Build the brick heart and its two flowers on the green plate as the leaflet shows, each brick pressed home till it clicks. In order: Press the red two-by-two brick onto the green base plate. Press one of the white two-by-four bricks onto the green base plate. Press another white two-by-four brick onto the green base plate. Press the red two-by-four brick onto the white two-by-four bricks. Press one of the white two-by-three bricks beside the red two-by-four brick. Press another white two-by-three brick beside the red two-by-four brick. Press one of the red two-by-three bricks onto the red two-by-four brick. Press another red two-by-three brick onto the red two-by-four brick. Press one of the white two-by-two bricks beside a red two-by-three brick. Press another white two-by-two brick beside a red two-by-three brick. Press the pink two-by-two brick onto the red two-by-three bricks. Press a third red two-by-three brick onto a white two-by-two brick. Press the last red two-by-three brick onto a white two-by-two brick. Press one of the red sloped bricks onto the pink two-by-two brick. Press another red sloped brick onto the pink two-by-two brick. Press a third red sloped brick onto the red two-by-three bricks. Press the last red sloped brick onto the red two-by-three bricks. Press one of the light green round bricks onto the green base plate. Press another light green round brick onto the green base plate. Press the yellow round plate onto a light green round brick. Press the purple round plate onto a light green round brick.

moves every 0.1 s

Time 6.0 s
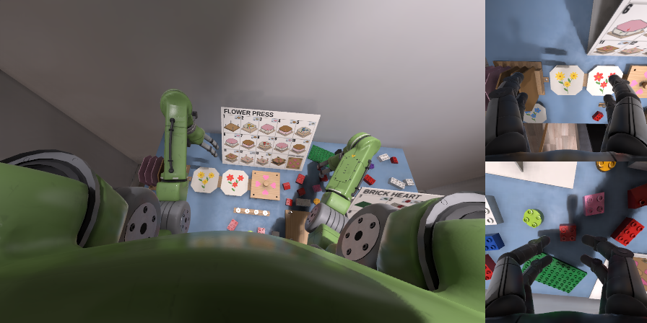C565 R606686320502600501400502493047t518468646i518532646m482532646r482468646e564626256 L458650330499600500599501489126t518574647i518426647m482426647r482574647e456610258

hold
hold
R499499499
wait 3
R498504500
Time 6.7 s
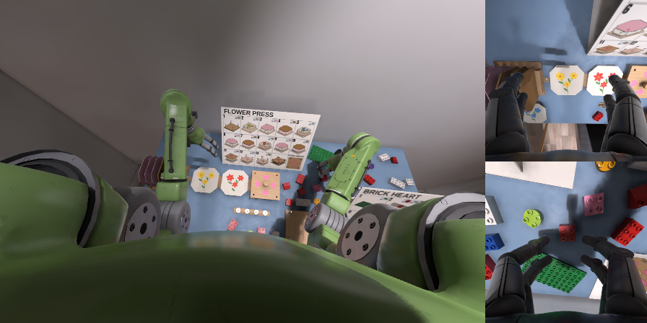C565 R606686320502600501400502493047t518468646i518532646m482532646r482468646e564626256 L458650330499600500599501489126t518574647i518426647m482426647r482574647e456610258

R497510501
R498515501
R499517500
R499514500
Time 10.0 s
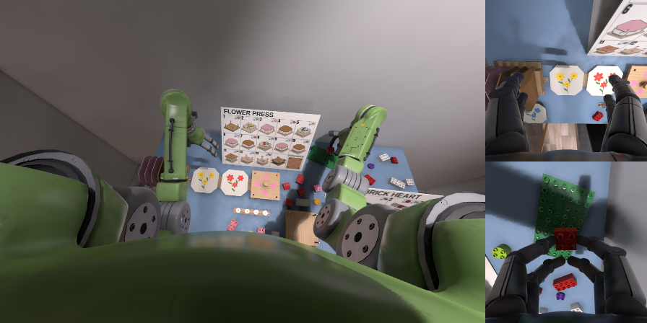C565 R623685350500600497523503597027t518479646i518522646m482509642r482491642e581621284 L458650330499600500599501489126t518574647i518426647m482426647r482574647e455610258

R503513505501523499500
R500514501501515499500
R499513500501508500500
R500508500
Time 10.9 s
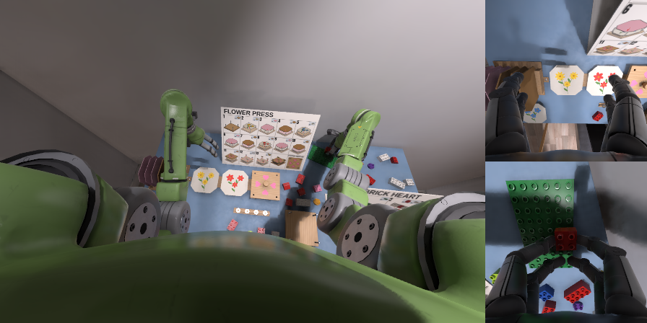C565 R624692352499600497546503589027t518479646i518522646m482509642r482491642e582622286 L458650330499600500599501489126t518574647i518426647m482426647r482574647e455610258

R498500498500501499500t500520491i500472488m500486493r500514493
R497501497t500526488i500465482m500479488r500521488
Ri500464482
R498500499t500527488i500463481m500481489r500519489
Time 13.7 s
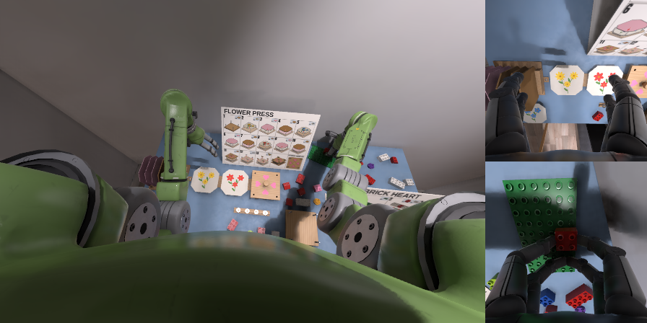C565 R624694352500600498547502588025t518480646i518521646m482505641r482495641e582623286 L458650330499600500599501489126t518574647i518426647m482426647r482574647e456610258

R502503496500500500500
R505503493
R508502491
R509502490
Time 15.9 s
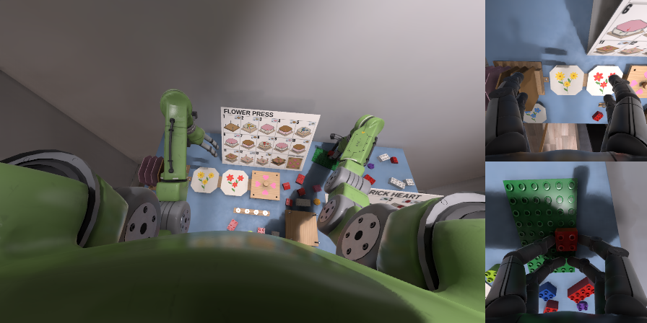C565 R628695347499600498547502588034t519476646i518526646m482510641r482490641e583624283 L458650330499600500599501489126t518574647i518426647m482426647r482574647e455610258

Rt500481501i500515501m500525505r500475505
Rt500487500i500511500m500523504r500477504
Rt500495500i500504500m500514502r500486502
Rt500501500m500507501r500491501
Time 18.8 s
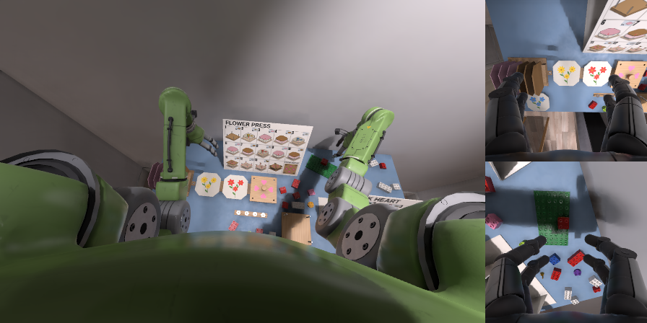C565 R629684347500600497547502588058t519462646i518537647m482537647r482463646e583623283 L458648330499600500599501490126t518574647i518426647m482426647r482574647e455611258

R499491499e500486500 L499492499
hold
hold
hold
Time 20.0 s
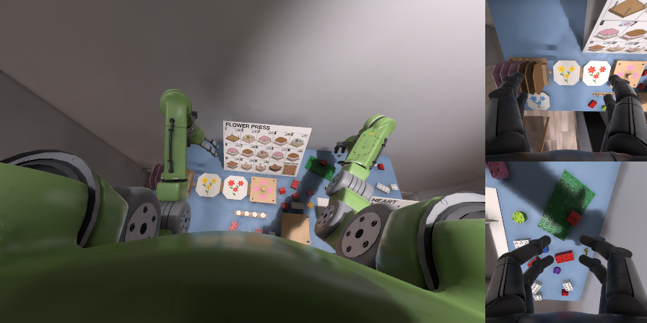C565 R631688343501600498496502600043t519470646i518529646m482529646r482471645e584623280 L458650330499600500599501489126t518574647i518426647m482426647r482574647e455610258

R505507492500469499500t500499501i500503501m500503501r500497501
R505508492500469500500
R505508492500469500500
R504508491500469500500
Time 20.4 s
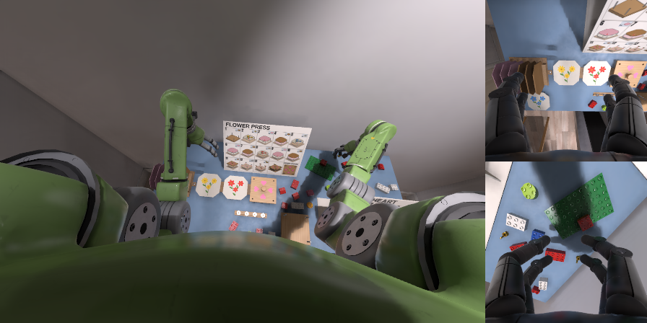C565 R633693339502600499445502584046t519469647i518531647m482531647r482468646e585624278 L458650330499600500599501489126t518574647i518426647m482426647r482574647e455610258

R504507490500469500500
R505507490500469500500
R505507491500469500500
R505505491500471500500
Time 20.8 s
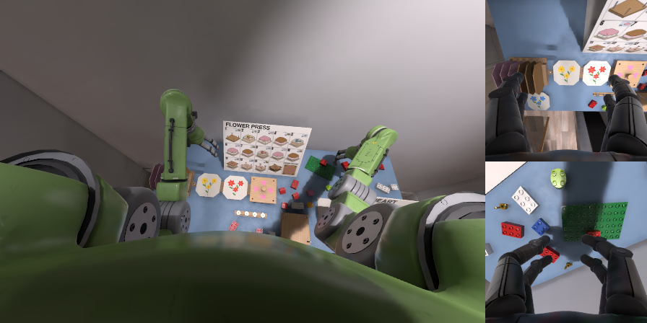C565 R635696335502600500413502549047t519469647i518531647m482532647r482468646e585624277 L458650330499600500599501489126t518574647i518426647m482426647r482574647e455610258

R505503491501474499500
R504502492501479499500
R502500494500485500500
R501499497500492500500
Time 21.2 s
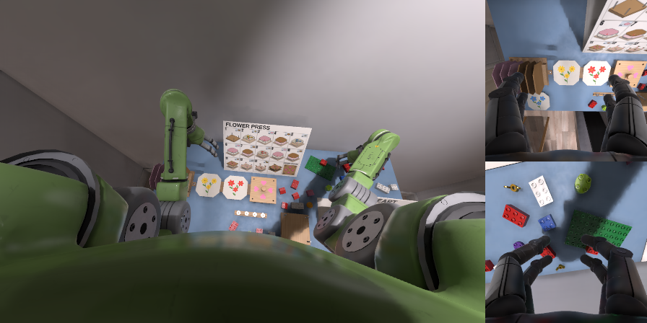C565 R637697332502600501403502523047t519469647i518531647m482532647r482468646e586624275 L458650330499600500599501489126t518574647i518426647m482426647r482574647e455610258

R500499498
hold
hold
hold
B499494500
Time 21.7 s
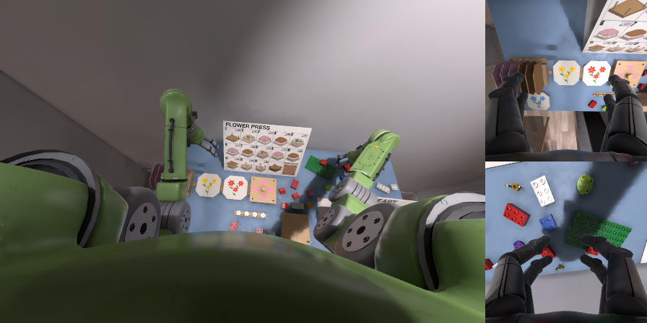C565 R637697332502600501403502522047t519469647i518531647m482532647r482468646e586624275 L458650330499600500599501489126t518574647i518426647m482426647r482574647e455610258

B498484500
B496473500
B494464500
B493455500
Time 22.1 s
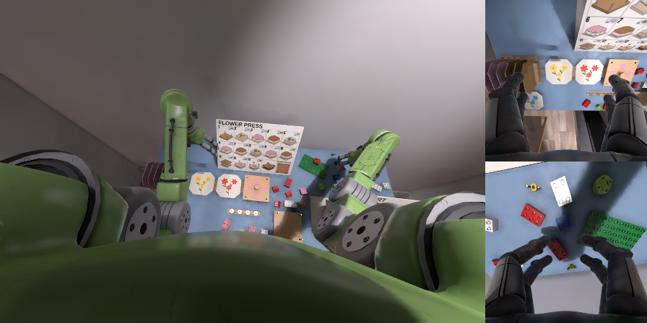C565 R638697331503600501403502523047t519469647i518531647m482532647r482468646e585624275 L459650330499600500599501489126t518574647i518426647m482426647r482574647e455610258

B493449500
B492447501
B492447501
B492448500
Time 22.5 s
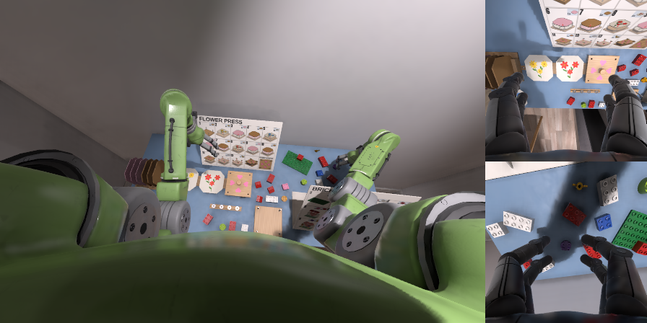C565 R636698332502600501403502523047t519469647i518531647m482532647r482468646e582624276 L457650330499600500599501489126t518574647i518426647m482426647r482574647e452610259

B493452500
B494458500
B495466500
B496476500
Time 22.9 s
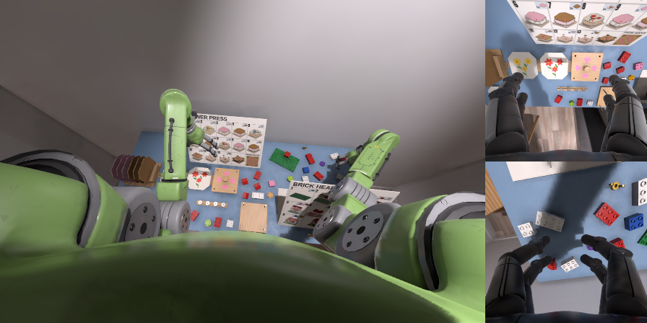C565 R636698332502600501403501522047t519469647i518531647m482532647r482468646e582624276 L457650330499600500599501489126t518574647i518426647m482426647r482574647e452611259

B498488500
hold
hold
hold
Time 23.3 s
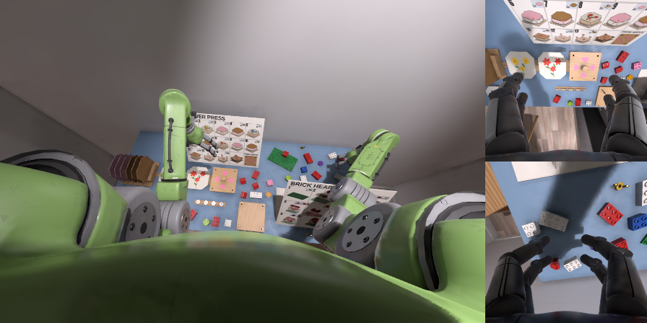C565 R636697332502600501403502522047t519469647i518531647m482532647r482468646e586625275 L457650330499600500599501490126t518574647i518426647m482426647r482574647e456611258

hold
hold
hold
hold
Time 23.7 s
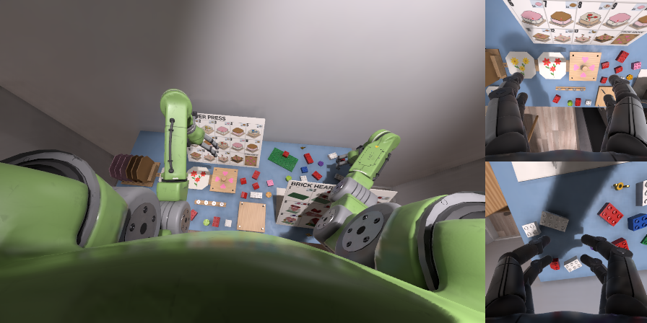C565 R637697332502600501403502523047t519469647i518531647m482532647r482468646e585624275 L458650330499600500599501489126t518574647i518426647m482426647r482574647e455610258

hold
hold
hold
R500500497500494500500
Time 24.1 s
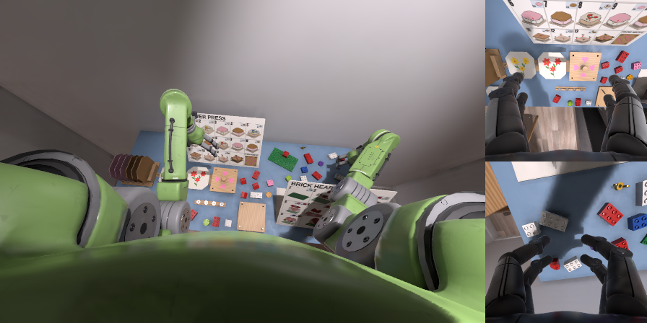C565 R637697332502600501403502523047t519469647i518531647m482532647r482468646e586624275 L458650330499600500599501489126t518574647i518426647m482426647r482574647e456610258

R503502495500487500500
R503504493500480500500
R502506493500476500500
R502508492500473500500
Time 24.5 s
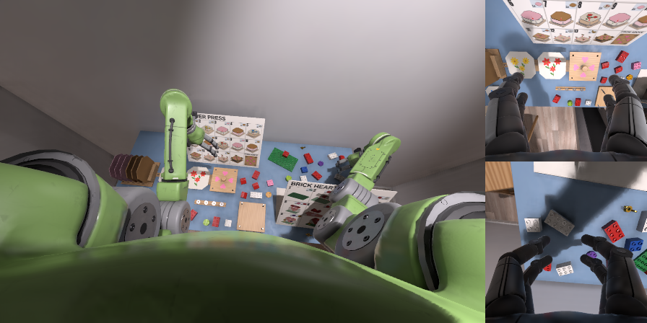C565 R638700329501600501401501490047t519469647i518531647m482532647r482468646e586624274 L458650330499600500599501489126t518574647i518426647m482426647r482574647e455610258

R503509492500471499500
R502510493500470499500
R502510493500470500500
R503509493500471500500
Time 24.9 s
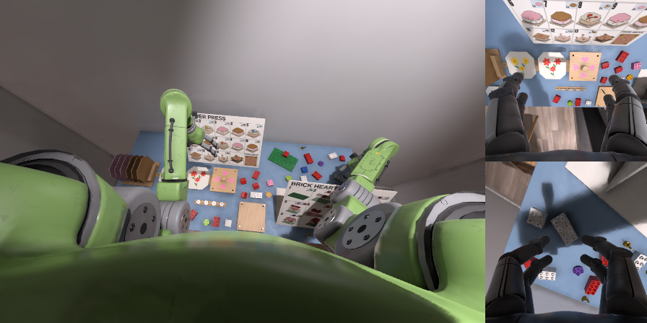C565 R640705325501600502415501447047t519469647i518531647m482532647r482468646e587625273 L458650330499600500599501489126t518574647i518426647m482426647r482574647e456610258

R503509493501472499500
R502507493501474499500
R502506492500478500500
R502503493500484500500
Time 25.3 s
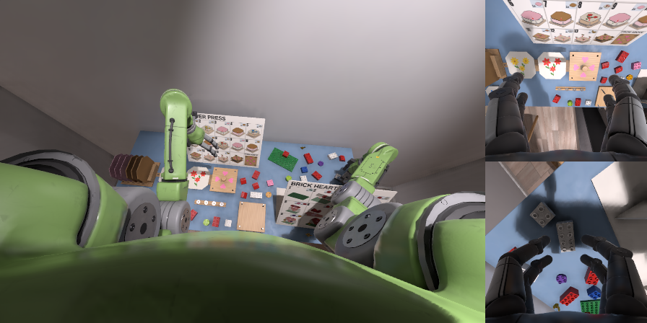C565 R641708322500600502440502420047t519469647i518531647m482532647r482468646e588625272 L458650330499600500599501489126t518574647i518426647m482426647r482574647e455610258

R501500495500489500500
R500499497500494499500
hold
R499499499500500500500
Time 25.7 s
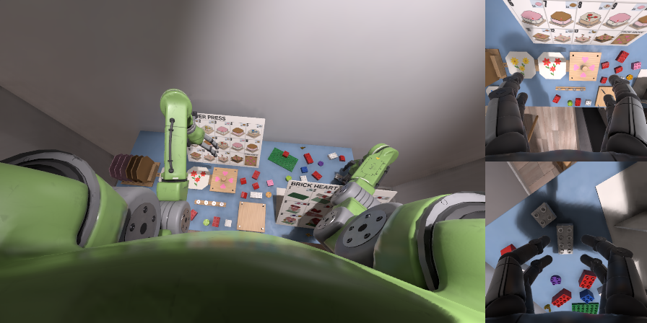C565 R642708321501600502446502416047t519469647i518531647m482532647r482468646e587625271 L458650330499600500599501489126t518574647i518426647m482426647r482574647e455610258

hold
R499500499
R499505500
R500510501
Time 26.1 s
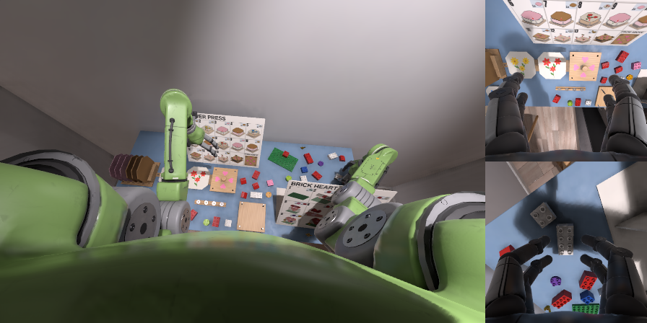C565 R642710321500600502446502416047t519469647i518531647m482532647r482468646e588625272 L458650330499600500599501489126t518574647i518426647m482426647r482574647e455610258

R500514500
R499517500
R499514500
R499509500
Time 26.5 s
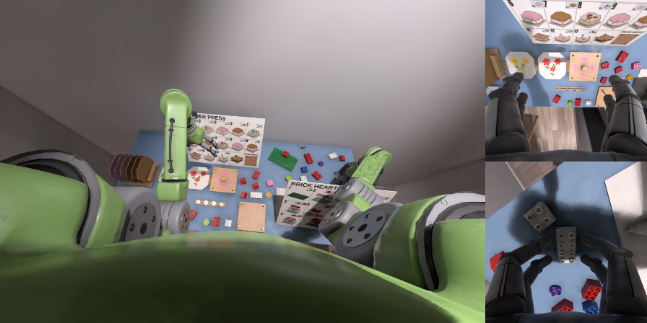C565 R642717322500600502446502416047t519469647i518531647m482532647r482468646e590625274 L458650330499600500599501489126t518574647i518426647m482426647r482574647e455610258

hold
R499500499
hold
hold
R499501499t500503500i500497500m500497500r500503500
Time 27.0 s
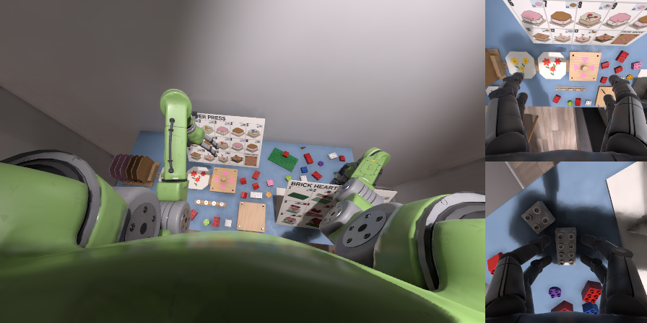C565 R642718322500600502446502416046t519469647i518531647m482532647r482468646e590625274 L458650330499600500599501489126t518574647i518426647m482426647r482574647e455610258

R500502499t500509500i500491500m500492500r500508500
R500501499t500512500i500488500m500488500r500512500
Rt500513500i500488500m500488500r500512500
Rt500506500i500489500m500488500r500512500
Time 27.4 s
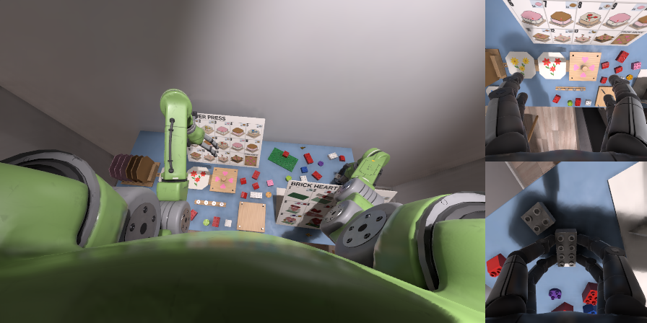C565 R642718322500600502446502416028t519479648i518523648m482523648r482478647e590625274 L458650330499600500599501489126t518574647i518426647m482426647r482574647e455610258

R498497499t500503498i500495498m500496498r500502499
R499487499t500507497i500490496m500491496r500507497
R497474501t500511495i500486493m500487494r500512494
R485466507i500487495m500488496
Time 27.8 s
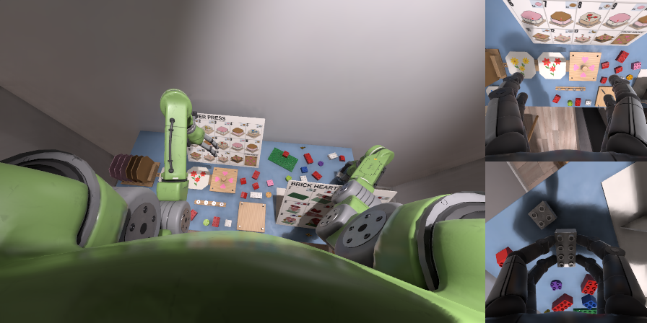C565 R640711322501600503446503416026t519479647i518522646m482521646r482479646e588625273 L458650330499600500599501489126t518574647i518426647m482426647r482574647e455610258

R469465514500499501500t500510496r500511496
R457472521500498501500t500509497
R449482527
R445490530500498501500
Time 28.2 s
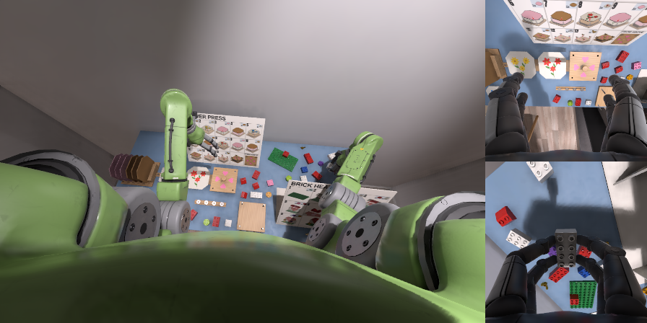C565 R622701333501600503448503415026t519479646i518522646m482521646r482479646e578627272 L458650330499600500599501489126t518574647i518426647m482426647r482574647e456610258

R444495531500498501500
R444499530500498501500
R445501529
R446506528500498500500
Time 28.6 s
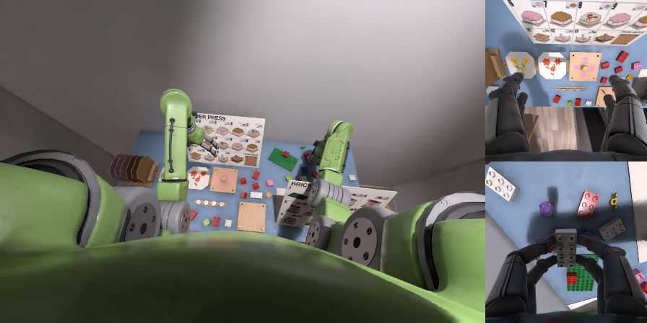C565 R598701346500600502450502413026t519479646i518522646m482521646r482479646e570628275 L458650330499600500599501489126t518574647i518426647m482426647r482574647e456610258

R447511528
R455517524501499501500
R467523518501499501500
R482525509
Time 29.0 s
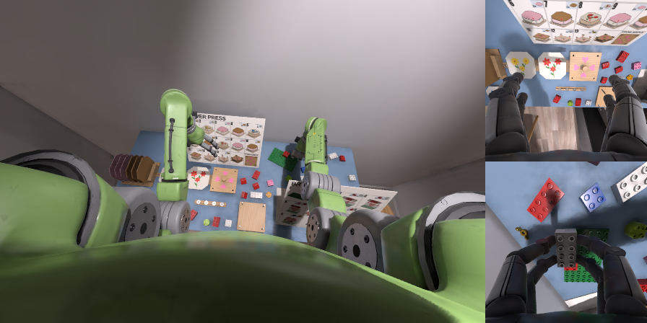C565 R581709355500600502452502412026t519479646i518522646m482521646r482479646e565627283 L458650330499600500599501489126t518574647i518426647m482426647r482574647e456610258

R495522502
R500513499
hold
R500499498
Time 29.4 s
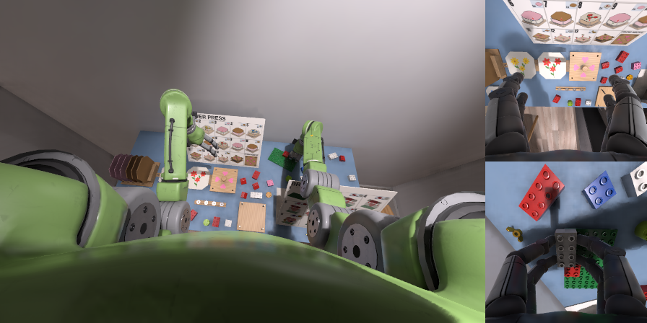C565 R580714355500600503452502412026t519479646i518522646m482521646r482479646e564628285 L458650330499600500599501489126t518574647i518426647m482426647r482574647e455610258

hold
Rt500512496i500483494m500485494r500514495
R497501496500501500500t500520492i500472487m500473488r500526489
R494502492500502500500t500526488i500464482m500466483r500533484
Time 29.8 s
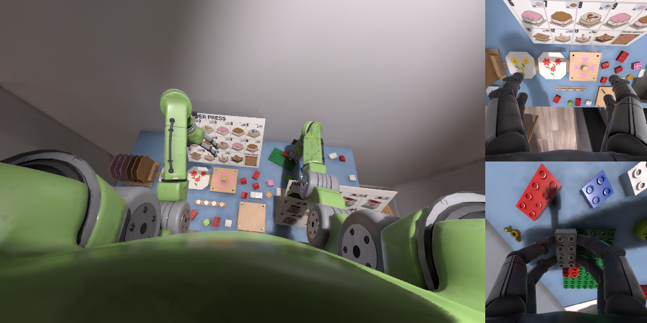C565 R579715354500600502451502413025t519479646i518521646m482521646r482479646e564628284 L458650330499600500599501489126t518574647i518426647m482426647r482574647e456610258

R495502493
R497501496500501500500r500533484
R499501498
R500502499m500466483
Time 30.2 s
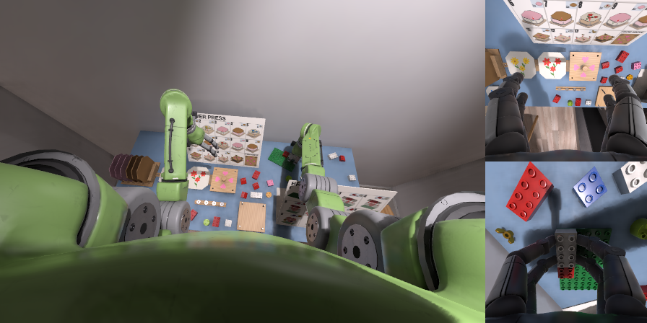C565 R578716353500600502450502414025t519480646i518521646m482521646r482479646e563629282 L458650330499600500599501489126t518574647i518426647m482426647r482574647e456610258

hold
R500501499
hold
hold
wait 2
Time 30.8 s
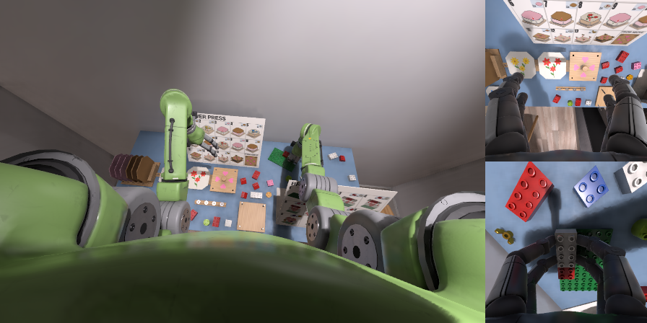C565 R578716353500600502450502414025t519480646i518521646m482521646r482479646e563629282 L458650330499600500599501489126t518574647i518426647m482426647r482574647e456610258

hold
hold
R500500498
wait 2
R500500499
hold
R499500500500501500500
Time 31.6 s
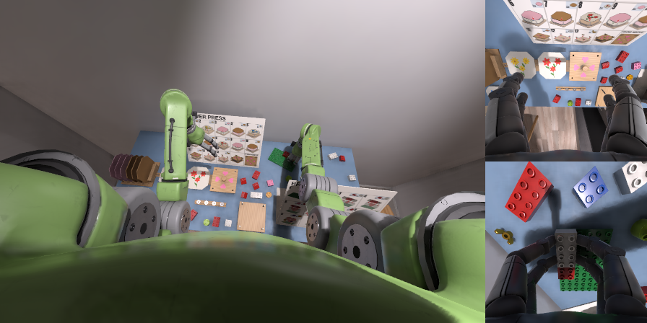C565 R578716353500600502449502414025t519480646i518521646m482521646r482480646e563629282 L458650330499600500599501489126t518574647i518426647m482426647r482574647e456610258

R499500501
R499500501
R499501500
R499501499
R499501498
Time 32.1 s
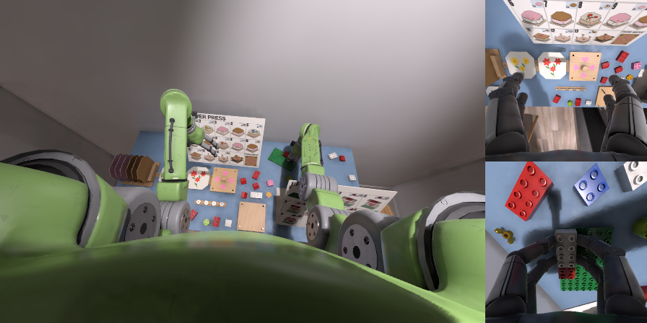C565 R578716354500600503449502414025t519480646i518521646m482521646r482479646e563629283 L458650330499600500599501489126t518574647i518426647m482426647r482574647e456610258

R500501498
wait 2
R499502498
R499504498
R499506498
R499508497
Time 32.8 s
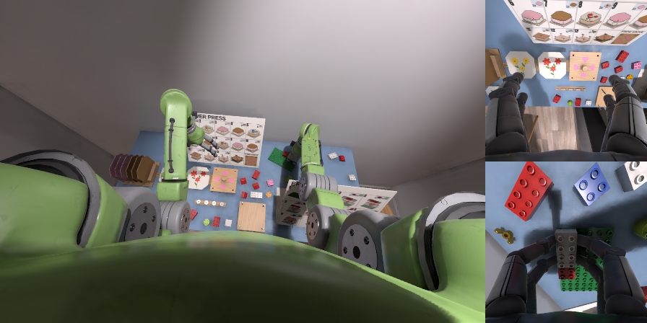C565 R578717354500600503449503414025t519480646i518521646m482521646r482480645e563629284 L458650330499600500599501489126t518574647i518426647m482426647r482574647e456611259

R499511497
R500513497
R500513497
hold
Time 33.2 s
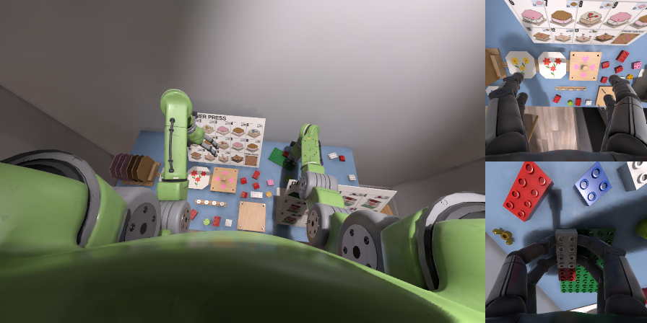C565 R579718355501600503449503414025t519480646i518521646m482521646r482480645e564629285 L458650331499600501599501489126t518574647i518426647m482426647r482574647e456611259

hold
hold
R499509497t500513495i500481493m500481493r500518493
R499507497t500499500i500499500m500499500r500501500
R499505497i500501500m500501500r500499500
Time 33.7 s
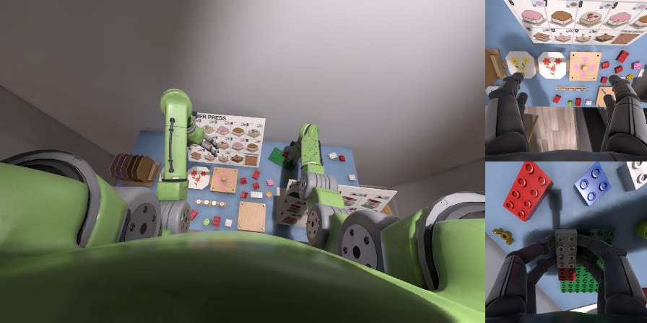C565 R578717354500600503449503414026t519479646i518522646m482522646r482479645e564629284 L458650331499600501599501489126t518574647i518426647m482426647r482574647e456611259

R499503497t500499500i500501500m500501500r500499500
Rt500499500i500502501m500502501r500499500
R500500498t500498500i500503501m500503501r500499500
R500488498t500491500i500510501m500510501r500491500
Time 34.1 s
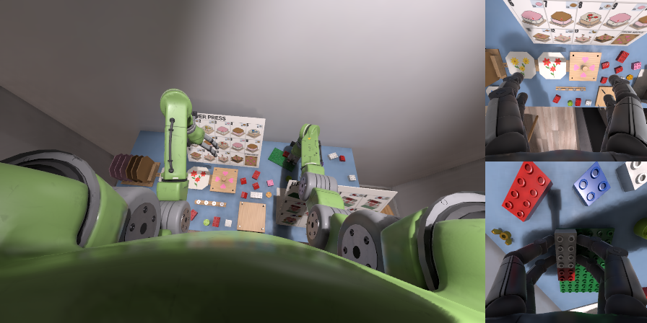C565 R578717353500600502449502414032t519476646i518524646m482524646r482476646e563629283 L458650330499600500599501489126t518574647i518426647m482426647r482574647e456610258

R497475497t500485500i500517501m500517501r500484500
R482467491501496500500t500489500i500512500m500512500r500488500
R464467482500493500500i500506500m500506500
R452475475499491500500r500499500
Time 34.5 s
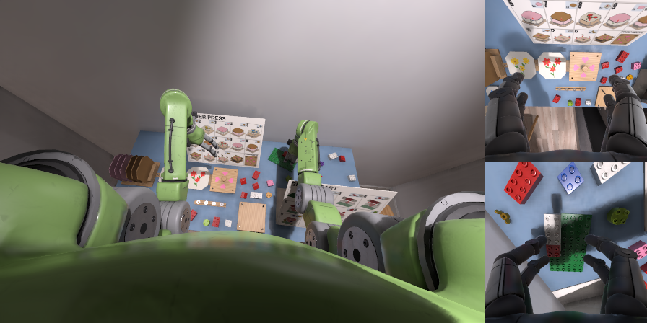C565 R568704348500600503455503411058t519463646i518537646m482537646r482463646e559631274 L458650330499600500599501489126t518574647i518426647m482426647r482574647e455610258

R447484471499491500500e483502469
R447491467499491501500
R448496464499491501500
R452500461499491501500
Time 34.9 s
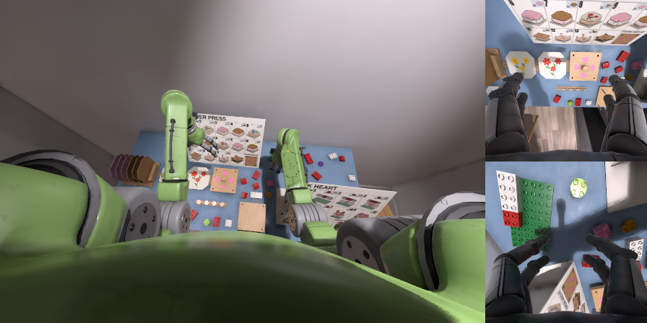C565 R546701334500600503467503406058t519463646i518537646m482537646r482463646e553633260 L458651330499600500599501489126t518574647i518426647m482426647r482574647e456611258

R455501458499491501500
R459503454499491501500
R463505450499491501500
R469506450499491501500
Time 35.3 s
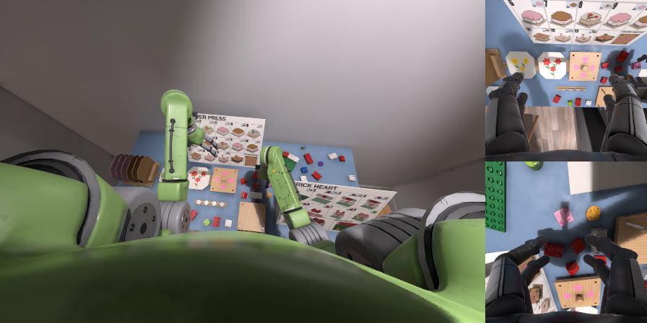C565 R529703314500600502480502402058t519463646i518537646m482537646r482463646e553635244 L458651330499600500599501489126t518574647i518426647m482426647r482574647e456611258

R475508453499492501500
R482509462499494501500
R489510471499495501500
R494512481500496501500
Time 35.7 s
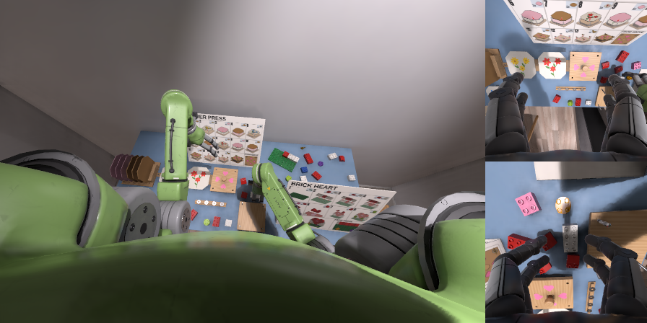C565 R522707299500600502489502401058t519463646i518537646m482537646r482463646e558635234 L458651331499600500599501489126t518574647i518426647m482426647r482574647e456611258

R496512487500497501500
R498508493
hold
hold
hold
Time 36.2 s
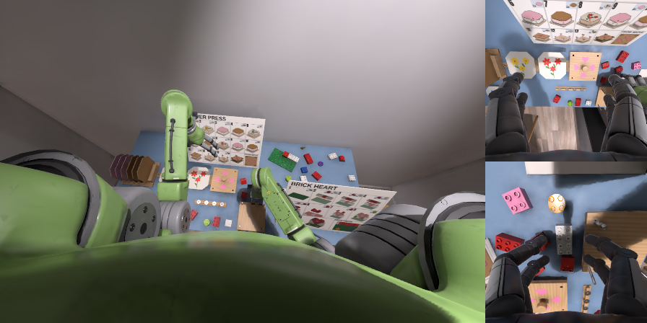C565 R521710297499600502491502400058t519463646i518537646m482537646r482463646e559636232 L458651330499600500599501489126t518574647i518426647m482426647r482574647e456611258

R498505500t500505500i500495500m500495500r500504500
R497510500r500504500
R498515500t500505500i500495500m500495500r500504500
R500517500t500504500i500495500m500495500r500504500
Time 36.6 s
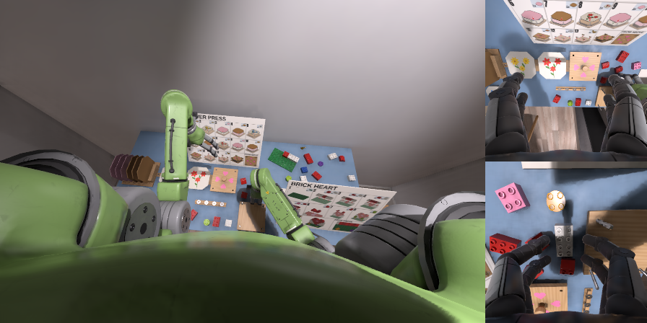C565 R520714297499600501491501400049t519468646i518533646m482533646r482467646e558637233 L458651330499600500599501489126t518574647i518426647m482426647r482574647e456611258

R500515499r500504500
R500510500t500505499i500492498m500492498r500508499
Rt500501500i500499500m500499500r500501500
R500501499t500504499i500494499m500494499r500505499
